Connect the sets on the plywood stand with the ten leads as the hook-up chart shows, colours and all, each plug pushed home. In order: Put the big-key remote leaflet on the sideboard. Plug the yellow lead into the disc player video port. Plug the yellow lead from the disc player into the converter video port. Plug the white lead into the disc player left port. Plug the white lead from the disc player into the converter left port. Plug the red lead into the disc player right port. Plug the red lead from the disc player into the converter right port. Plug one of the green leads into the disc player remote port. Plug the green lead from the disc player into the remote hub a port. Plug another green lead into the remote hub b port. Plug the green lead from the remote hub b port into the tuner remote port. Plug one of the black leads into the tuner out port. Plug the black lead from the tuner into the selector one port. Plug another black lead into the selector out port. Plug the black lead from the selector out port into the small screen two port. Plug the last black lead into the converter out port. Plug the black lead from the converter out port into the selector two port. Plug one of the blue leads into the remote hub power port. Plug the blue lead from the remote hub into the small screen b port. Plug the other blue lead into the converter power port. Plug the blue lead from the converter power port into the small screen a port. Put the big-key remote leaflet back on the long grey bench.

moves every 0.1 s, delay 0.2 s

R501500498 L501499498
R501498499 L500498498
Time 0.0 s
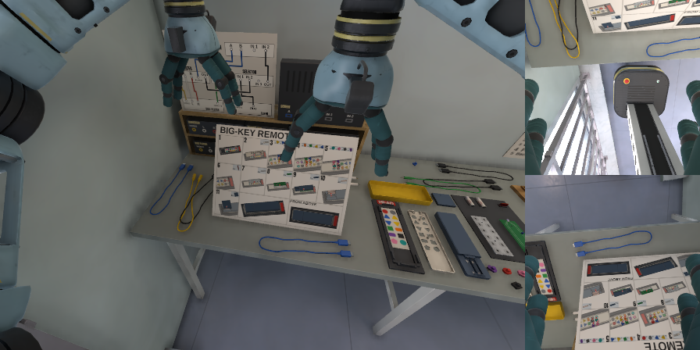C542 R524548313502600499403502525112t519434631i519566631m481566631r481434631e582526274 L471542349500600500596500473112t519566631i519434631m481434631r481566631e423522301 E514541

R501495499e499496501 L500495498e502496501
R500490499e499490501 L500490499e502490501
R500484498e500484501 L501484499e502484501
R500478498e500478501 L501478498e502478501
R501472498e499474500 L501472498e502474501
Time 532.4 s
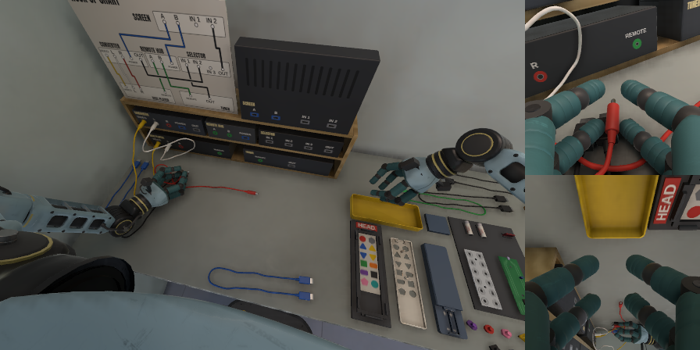C554 R579626324452587513477502403021t519482631i519518631m481518631r481482631e618568245 L432648351556515581578522442012t519514631i519486631m481486631r481514631e386568280 E517554

hold
hold
Lr500499500
hold
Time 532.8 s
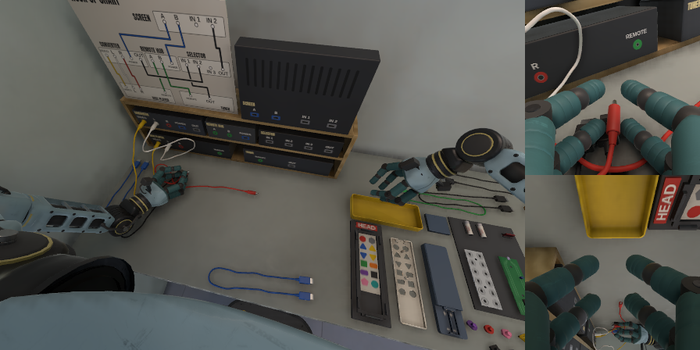C554 R579626324452587513477502403021t519482631i519518631m481518631r481482631e619568244 L432648351556515581578521442012t519514631i519486631m481487631r481515631e385568280 E517554

Lm500499501
hold
hold
Lt500497500i500503500m500503500r500497500
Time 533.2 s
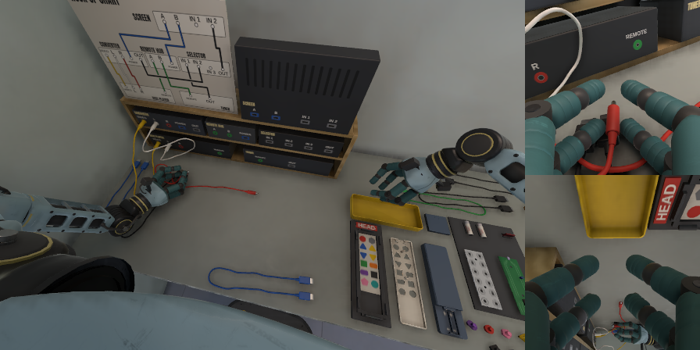C554 R579626324452587513477502403021t519482631i519518631m481518631r481482631e619568244 L432648351556515581578521442012t519514631i519486631m481486631r481514631e385568280 E517554

Lt500494500i500506500m500506500r500494500
hold
Lt500494499i500506499m500501499r500499499
Lt500494500i500506500
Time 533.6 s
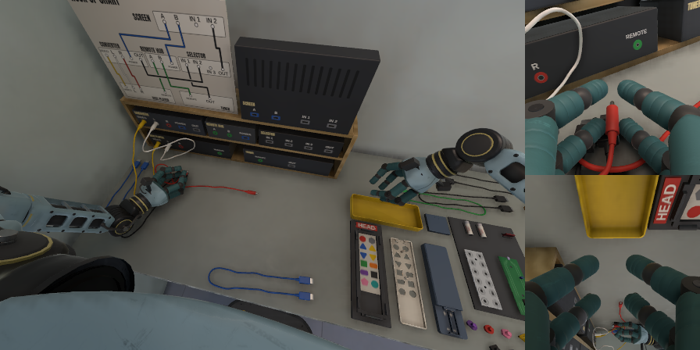C554 R579626324452587513477502403021t519482631i519518631m481518631r481482631e619568244 L432648351556515581578521442003t519509631i519491632m481488632r481512632e385568280 E517554

Lt500495500i500506500m500501499
Lt500495500i500506500
Lt500497499i500505498m500504499r500496499
Lt500493497i500510495m500509497r500491497
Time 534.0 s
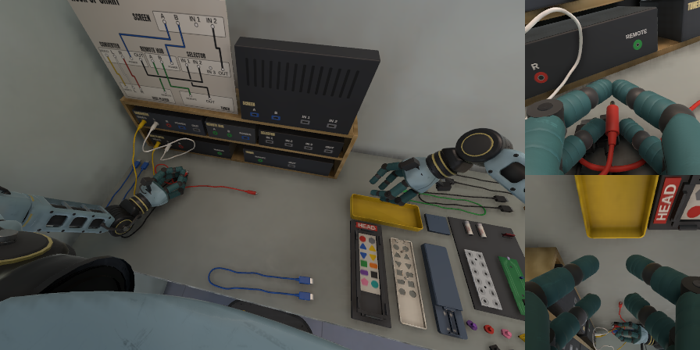C554 R579626324452587513477502403021t519482631i519518631m481518631r481482631e619568244 L432648351556515581578521442000t519506632i519493633m481487631r481513631e385568280 E517554

Lt500489494i500516491m500515494r500485494
Lt500487493i500520489m500518492r500481492
Lm500518492r500482492
Lt500491495i500516491m500515493r500485493
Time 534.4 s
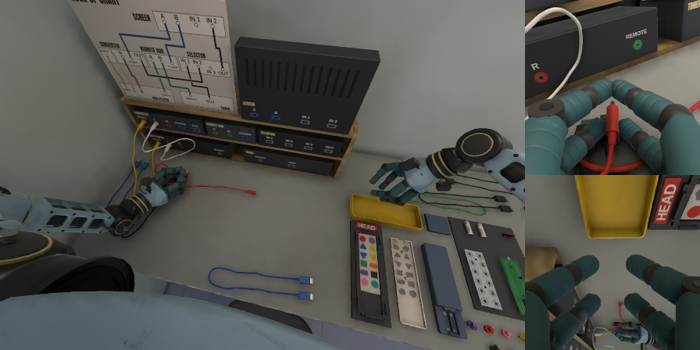C554 R579626324452587513477502403021t519482631i519518631m481518631r481482631e619568244 L432648351556515581578522442000t519504631i519494632m481489631r481511631e385568280 E517554

Lt500499498i500505496m500507497r500493497
Lt500507499i500495498m500500499r500501499
Lt500508500i500492500m500498500r500503500
Li500493500m500498500
hold
Lr500501500
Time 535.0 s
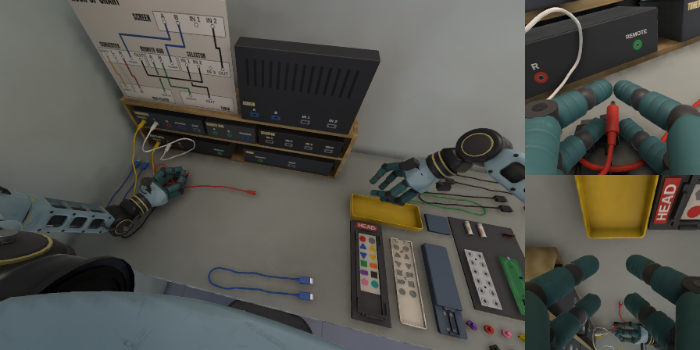C554 R579626324452587513477502403021t519482631i519518631m481518631r481482631e619568244 L432648351556515581578521442003t519510631i519491631m481487631r481513631e385568280 E517554

Lt500501500
L500499499r500499500
L500498499r500499500
L500497499
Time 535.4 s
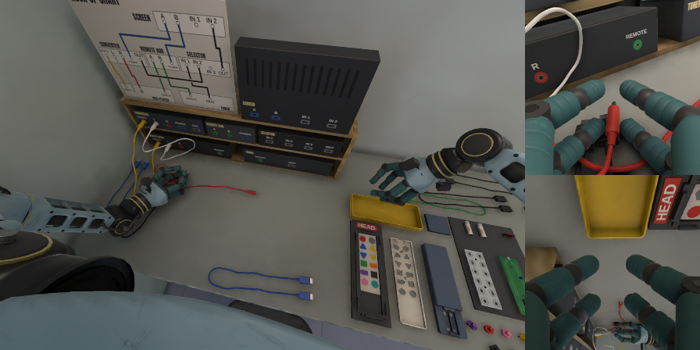C554 R579626324452587513477502403021t519482631i519518631m481518631r481482631e619568244 L432648351556515581578521442011t519513631i519486631m481486631r481514631e385568280 E517554

hold
hold
hold
Lt500495500i500505500m500506500r500495500
